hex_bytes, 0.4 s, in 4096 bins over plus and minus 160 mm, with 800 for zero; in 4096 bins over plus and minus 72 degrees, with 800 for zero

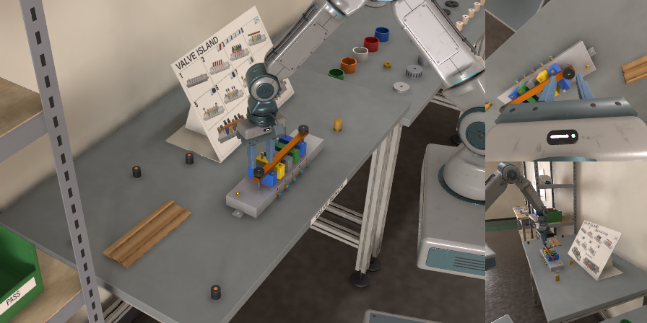R 46 1022 1316, 0 100 0, -88 0 -48, 39. Base. Camera 1148, 0 62 79, 100 0 0

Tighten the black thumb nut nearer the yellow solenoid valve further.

822845925804800707A60800800800
